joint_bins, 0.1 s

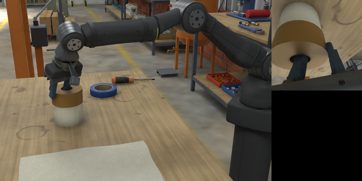R joints 34 65 25 -24 81 72, 634 -519 112, -11 -42 -90, 97 -24 0, 39. Camera 1372 234 515, -79 -49 -36, -52 85 0

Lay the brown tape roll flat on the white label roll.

128 128 128 128 128 128 129
